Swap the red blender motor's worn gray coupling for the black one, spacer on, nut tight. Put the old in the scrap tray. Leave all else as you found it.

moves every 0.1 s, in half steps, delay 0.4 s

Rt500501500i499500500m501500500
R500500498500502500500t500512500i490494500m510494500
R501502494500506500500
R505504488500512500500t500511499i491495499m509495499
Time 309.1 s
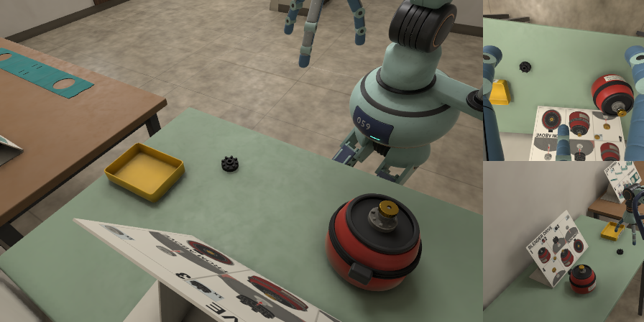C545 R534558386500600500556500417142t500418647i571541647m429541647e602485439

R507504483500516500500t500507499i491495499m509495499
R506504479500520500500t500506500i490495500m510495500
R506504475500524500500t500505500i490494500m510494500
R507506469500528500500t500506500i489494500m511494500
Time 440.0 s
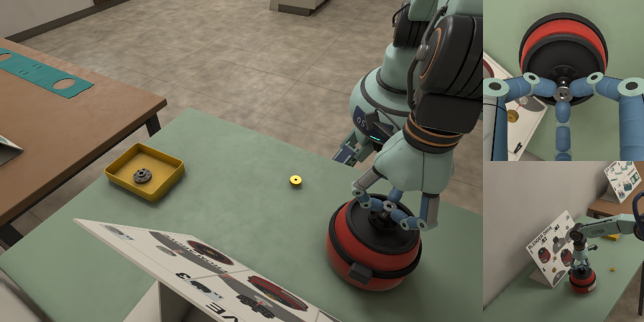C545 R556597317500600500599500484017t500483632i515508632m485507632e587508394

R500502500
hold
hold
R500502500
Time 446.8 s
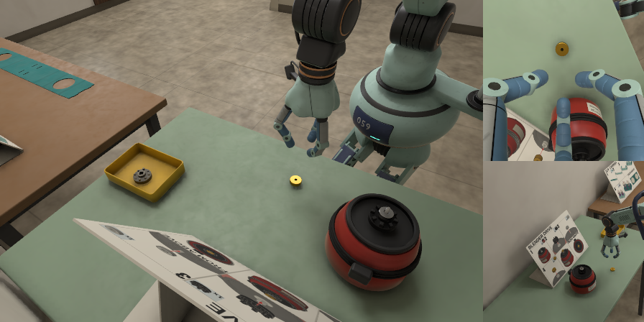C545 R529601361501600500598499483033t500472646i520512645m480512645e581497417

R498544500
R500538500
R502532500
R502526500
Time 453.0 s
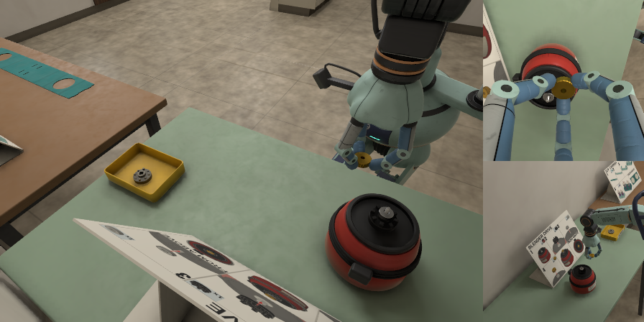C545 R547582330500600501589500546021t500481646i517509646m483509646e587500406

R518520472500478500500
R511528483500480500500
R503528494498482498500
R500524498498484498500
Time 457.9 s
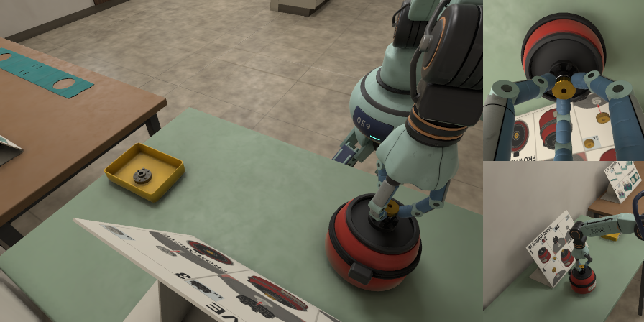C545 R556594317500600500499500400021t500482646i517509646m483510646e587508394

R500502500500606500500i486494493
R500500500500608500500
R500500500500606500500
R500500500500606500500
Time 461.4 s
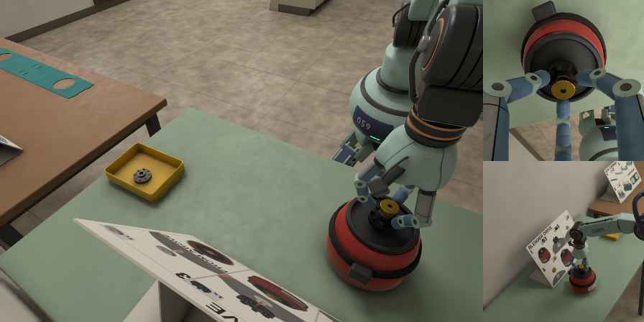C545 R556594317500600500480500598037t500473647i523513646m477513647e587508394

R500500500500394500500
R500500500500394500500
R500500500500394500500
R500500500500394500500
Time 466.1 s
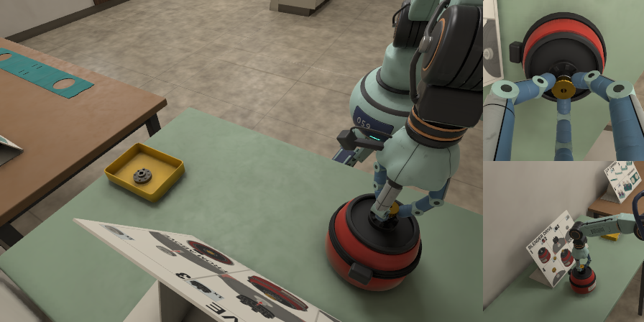C545 R556594317500600500582500557022t500481646i517509646m484510647e587508394

R500500500500606500500t500511496i487494494m513491493
R500500500500606500500t500511495
R500500500500606500500
R500500500500606500500i487493493
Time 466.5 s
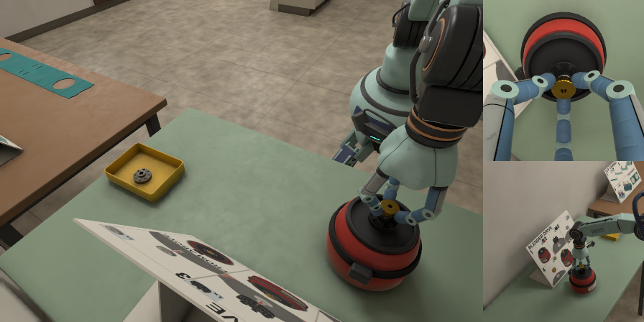C545 R556594317500600500600500504022t500481646i517509646m484510647e587508394

R500498500500608500500
R500498500500606500500
R500500500500606500500
R500500500500606500500
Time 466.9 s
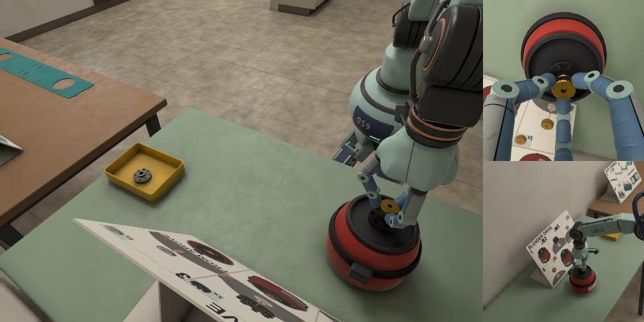C545 R556594317500600500572500430022t500481646i517509646m484510647e587508394

R500500500500606498500
R500500500500606498500
R500500500500606500500
R500500500500606500500
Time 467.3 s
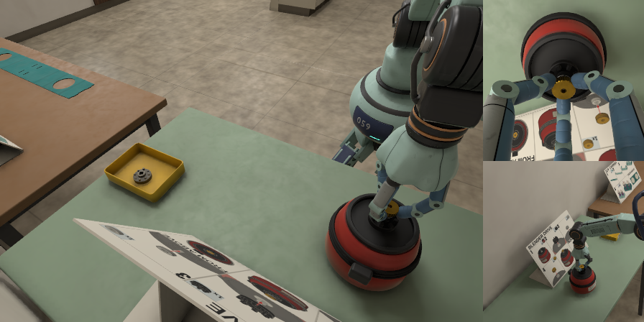C545 R556595317499600500489500401021t500481646i517509646m484510647e587508394

R500500500500608500500
R500500500500606500500
R500500500500606500500
R500500500500606500500
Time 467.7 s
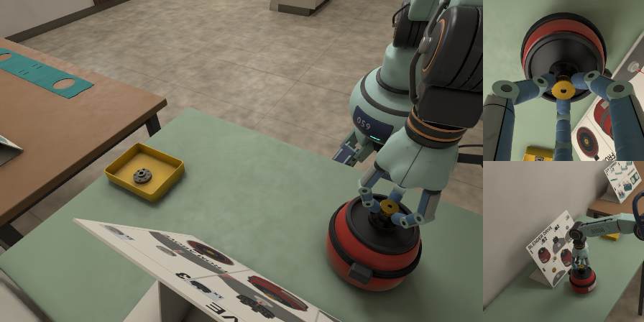C545 R556595317500600500427500431021t500481646i517509646m484509647e587508394

R500500500500606500500
R500500500500606500500
R500500500500606500500
R500500500500606502500
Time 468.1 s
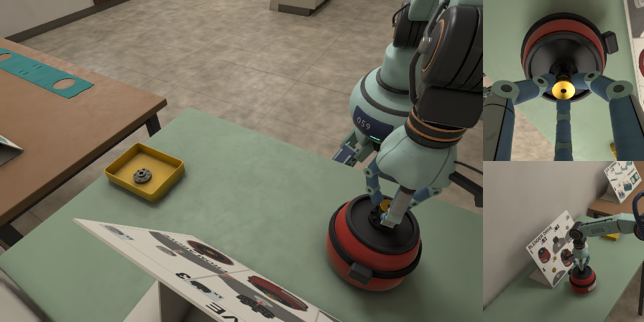C545 R556595317500600500400500505021t500481646i517509646m484509647e587508394

R500500500500596502500
R500500500500582500500
R500500500500568500500
R500500500500556500500i487494494m513490493
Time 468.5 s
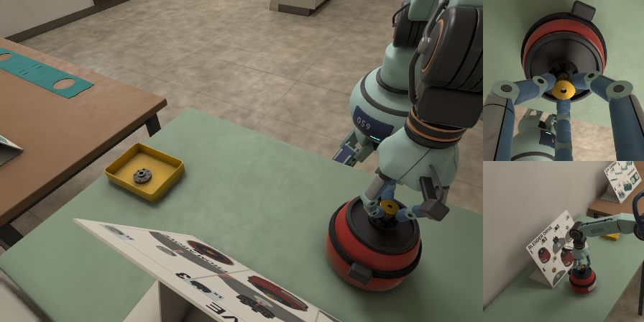C545 R556595317500600500435500576021t500481646i517509646m484509647e587508394

R500500500500542500500t500509496i489495495m511491494
R500500500500530500500t500507497i491496496m509492495
R500500500500516500500
hold
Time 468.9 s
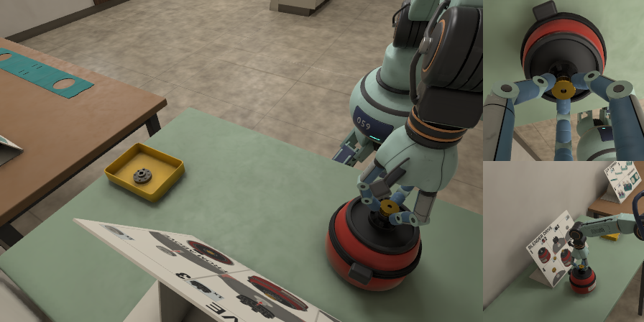C545 R556595317500600500488500599021t500481646i517509646m484509647e587508394

Rt500508497m510493495
hold
Rt500506498i494497498m507495497
Rt500502499i498499499m502498499
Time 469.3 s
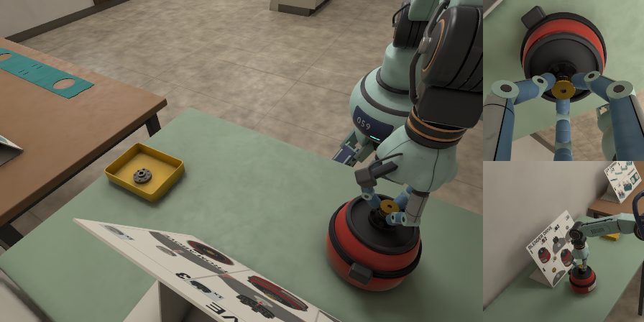C545 R556595317500600500507500600022t500481646i517510646m483509647e587508394

Rt500499500i501501500m499500500
Rt500497500i503502500m497501500
Rt500495500i504502500m496502500
Rt500494500i505503500m494504500
Rt500496500m496503500
hold
R500500500500498500500
R500500500500490500500
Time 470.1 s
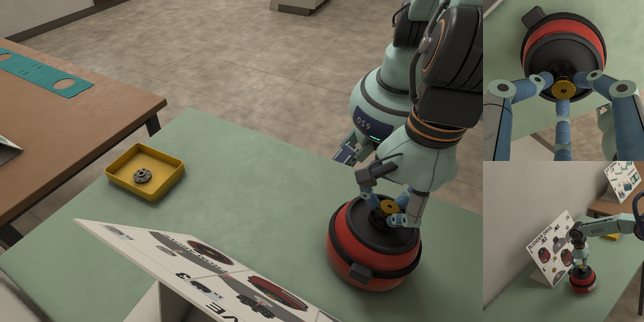C545 R556595317500600500507500600030t500477647i520512646m480510647e587508394

R500498500500478500500
R500498500500462500500
R500500500500450500500
R500500500500438500500
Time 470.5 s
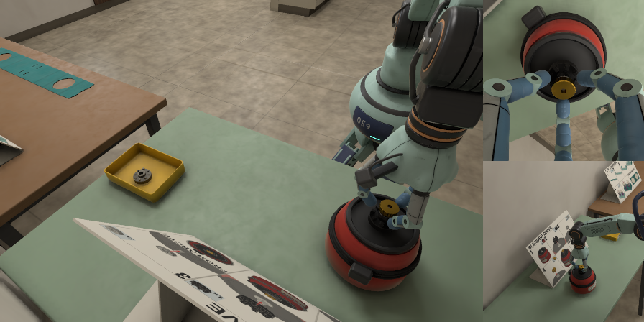C545 R556595317500600500503500600037t500474647i523513646m477513647e587508394

R500500500500424500500
R500500500500410500500
R500500500500398500500
R500500500500394500500
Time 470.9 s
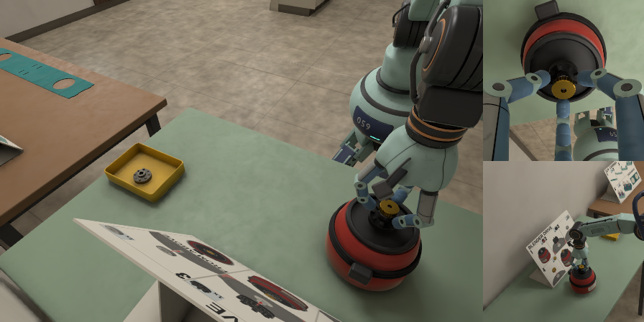C545 R556595317500600500473500596037t500474647i523513646m477513647e587508394

R498500500500394500500
R500500500500396500500
R500500500500394500500
R500500500500392500500
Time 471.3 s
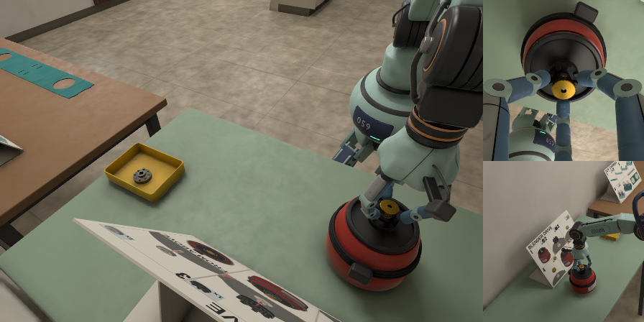C545 R556595317500600500417500556037t500474647i523513646m477513647e587508394

R500500500500394500500
R500500500500394500500
R500500500500394500500
R500500500500394500500
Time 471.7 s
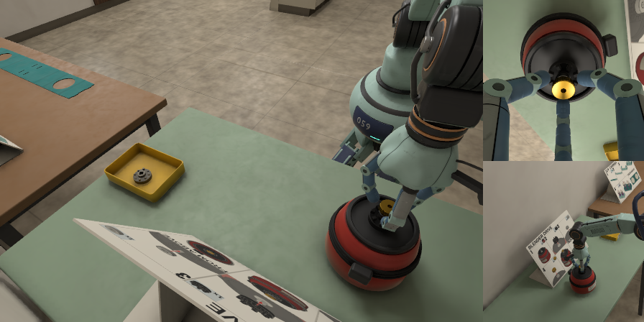C545 R556594317500600500402500479037t500474647i523514646m477513647e587508394

R500500500502394500500
R500500500502394500500
R500502500500394500500
R500500500500396500500
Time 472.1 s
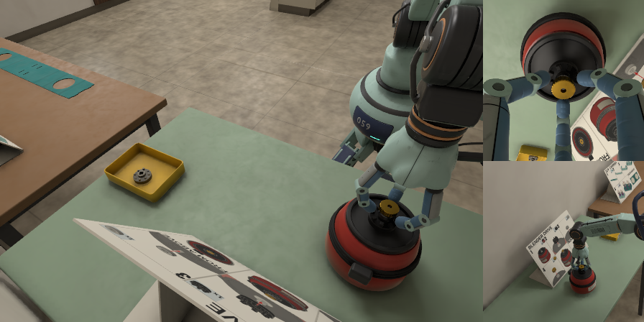C545 R556594317500600500447499415037t500474647i523514646m477513647e587508395

R500500500500394500500
R500500500500394500500
R500500500500392500500
R500500500500394500500
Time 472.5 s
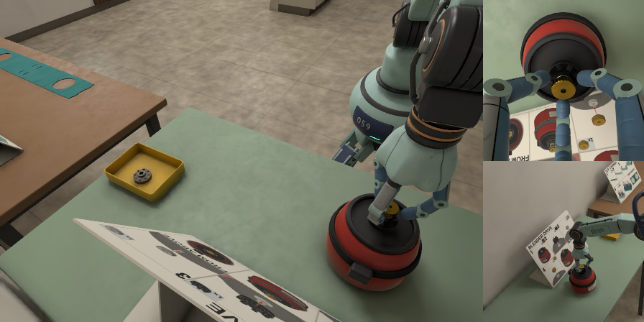C545 R556595317500600500525500403037t500474647i523514646m477513647e587508394

R500500500500394500500
R500500500500396500500
R500500500500396500500
R500500500500406500500
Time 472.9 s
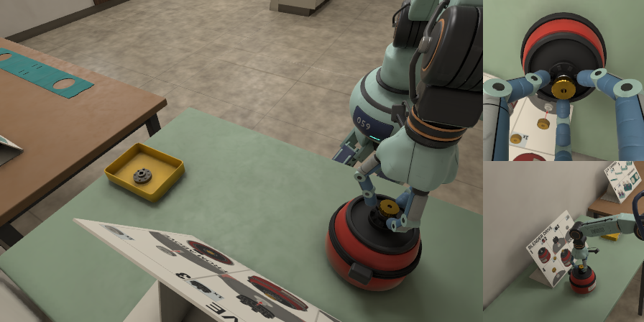C545 R556595317500600500588500452037t500474647i523514646m477513647e587508394

R500500500500416500500
R500500500500432500500
R500500500500444500500
R500500500500458500500
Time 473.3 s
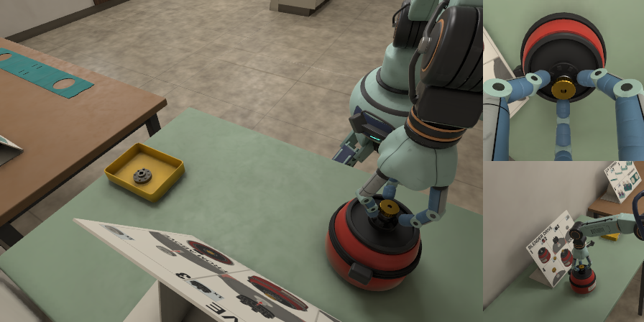C545 R556595317500600500596500528037t500474647i523514646m477513647e587508394

R500500500498470500500
R500500500498484500500
hold
hold
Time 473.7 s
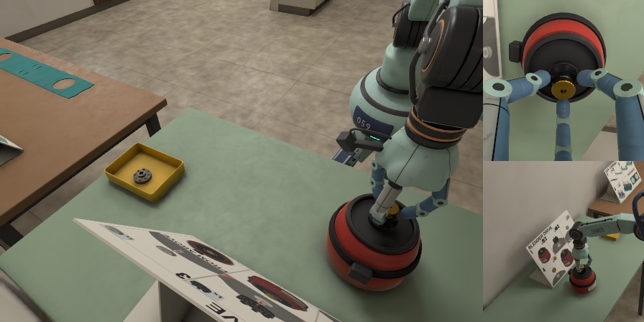C545 R556595317500600500572499570037t500474647i523514646m477513647e587508394

Rt500505500i496498501m505497500
hold
Rt500505500i496498500m505497500
Rt500505500i495497500m506497500
Rt500505500i495497500m505497500
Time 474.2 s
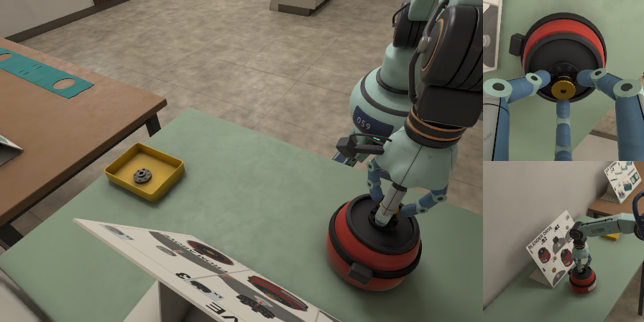C545 R556595317500600500564500577037t500474647i523514646m477513647e587508394

Rt500501500i495497500m501500500
Rt500503499i497498499m505498498
R500500500t500507497i492495496m510494495
Rt500509496i490494494m513493494
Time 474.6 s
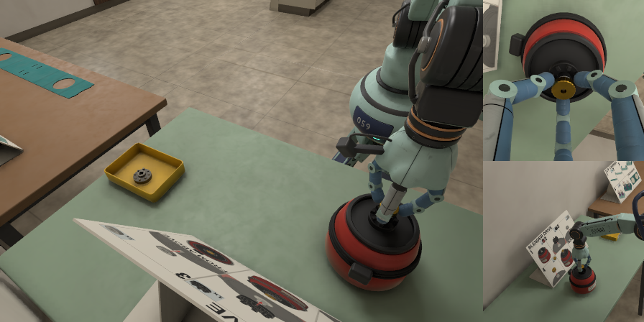C545 R556595317500600500564500577025t500480647i518511647m482510648e587508394

Rm512493494
R500500500500502500500
R500500500500510500500
R500500500500522500500
R500500500500538500500
R500500500500550500500
R500500500502562500500
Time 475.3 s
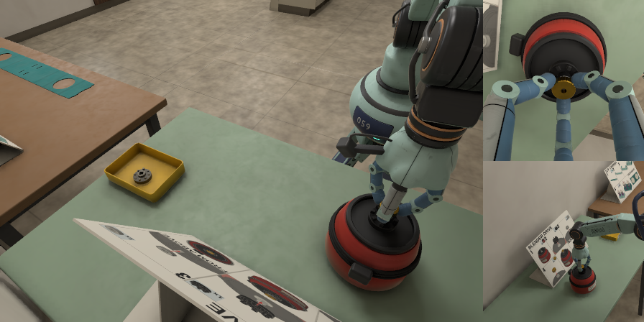C545 R556595317500600500565500576022t500481647i517510647m483510647e587508394

R500500500502576500500
R500500500500590500500t500509496i489495495m511492494
R500498500500600500500t500510496i487494494m512491494
R500500500500604500500t500511495i486494493m513490493
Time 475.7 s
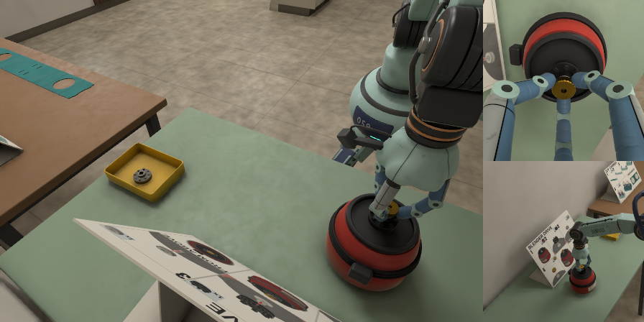C545 R556595317500600499582500557022t500481647i517510647m484510647e587508394

R500500500500608500500i485493493m514490492
R500500500500606500500
R500500500500606500500i486493493
R500500500500608500500
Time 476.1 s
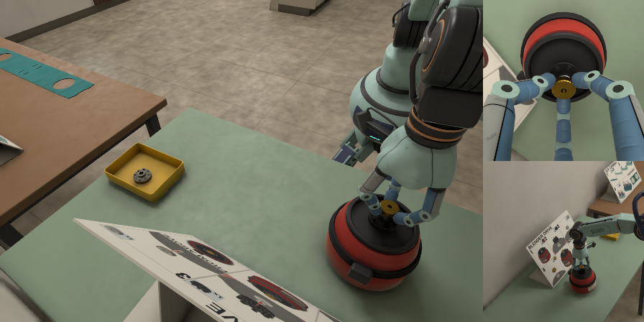C545 R556595317500600500600500494022t500481647i517510647m484509647e587508394

R500500500500606500500
R500500500500606500500
R500500500500606500500
R500500500500608500500
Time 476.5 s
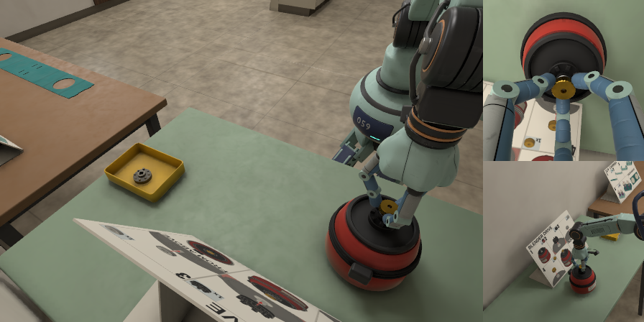C545 R556595317500600500556500417022t500481647i517510646m483509647e587508394

R500500500500606500500
R500500500500604500500
R500500500498606500500
R500498500498606500500
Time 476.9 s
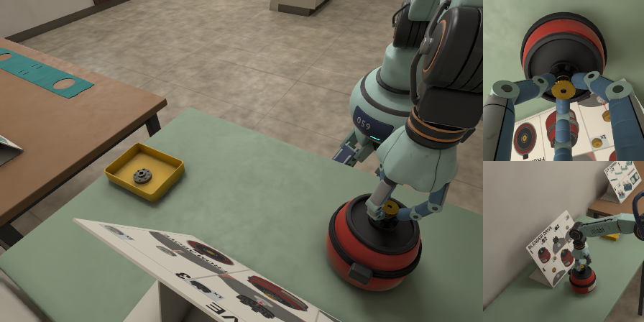C545 R556595317499600500479500402022t500481647i517510646m483509647e587508394

R500498500500606500500
R500500500500606500500
R500500500500606500500
R500498500498608500500
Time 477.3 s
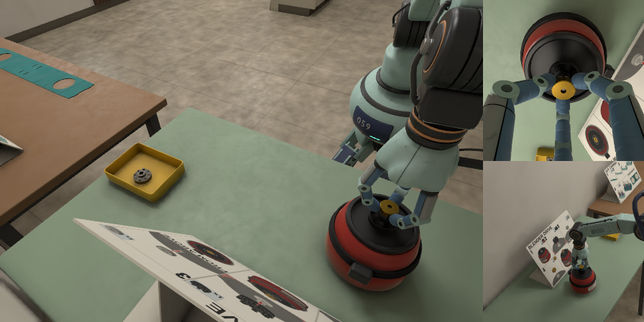C545 R556595317499600500421500439022t500481647i516510646m483509647e587508394

R500500500498606500500
R500500500500606500500
R500500500500606500500
R500500500500594500500
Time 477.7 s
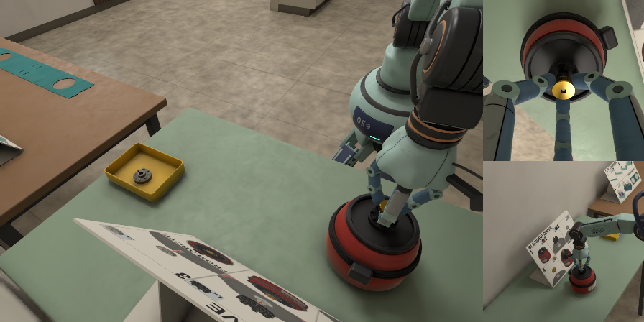C545 R556595317500600500403500525022t500481647i516510646m483509647e587508394

R500498500500582500500
R500500500500570500500i487492493m515492492
R500500500500558500500
R500500500500542500500t500510496i489493495m512493494
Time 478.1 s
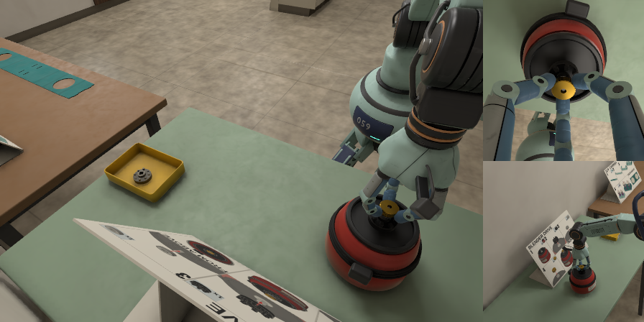C545 R556595317500600500450500586022t500481647i516510646m483509647e587508394

R500500500500528500500t500508497i491495496m510493495
R500500500500516500500
Ri490495495
hold
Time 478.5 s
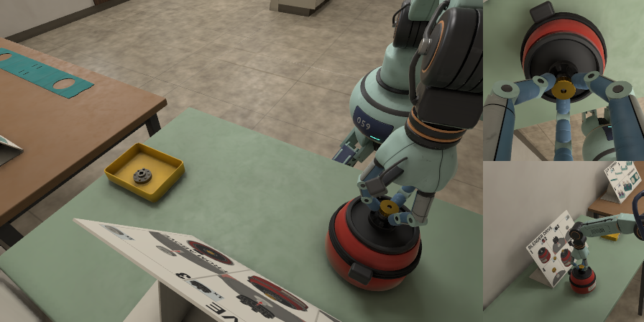C545 R556595317500600500493500600022t500481647i517510646m484509647e587508394

hold
Rt500504498i495497498m505496498
Rt500499500i500500501m501500500
Rt500498500i502501500m498501500
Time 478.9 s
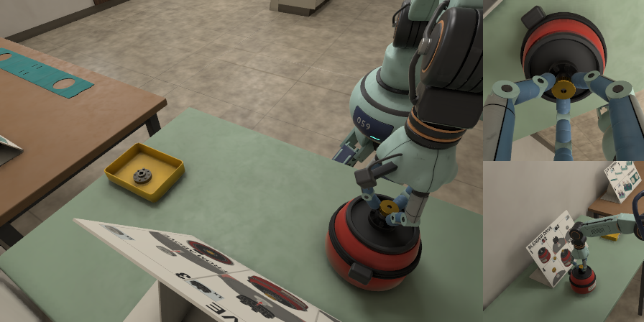C545 R556595317500600500507500600022t500481647i517510647m483509647e587508394

Rt500496500i504502500m497502500
Rt500493500i506503499m493504499
hold
Rt500497500i503502500m496502500
Rm499501500
R500498500500494500500
R500498500500484500500i499500500
